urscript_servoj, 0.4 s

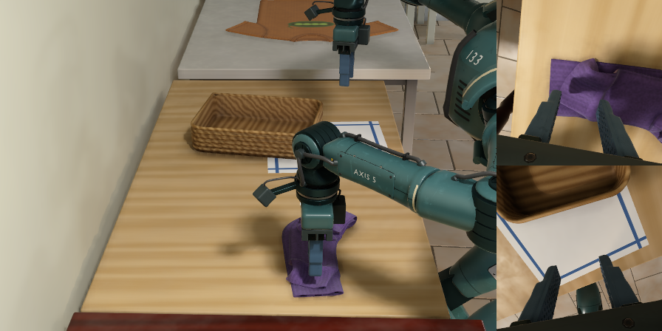R joints 103 48 -82 116 -74 102 -109, 382 -175 161, 0 0 -100, 0 -100 0, 46. L joints 74 90 -73 122 93 -89 45, 340 387 48, 2 -6 -100, 22 -97 6, 42. Torso joints 255. Base. Camera 138 1476 758, 25 -86 -44, -96 -27 -2
servoj([1.7984, 0.8328, -1.4352, 2.0232, -1.2919, 1.7735, -1.9109]) # right
rq_move(148) # right
servoj([1.2912, 1.5698, -1.2715, 2.1214, 1.6207, -1.5446, 0.7781]) # left
rq_move(158) # left
set_torso([0.255])
set_base([0.000, 0.000, 0.0000])

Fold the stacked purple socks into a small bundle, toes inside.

servoj([1.2683, 1.5915, -1.2882, 2.1253, 1.5976, -1.5118, 0.8009]) # left
set_base([0.000, 0.000, -0.0004])
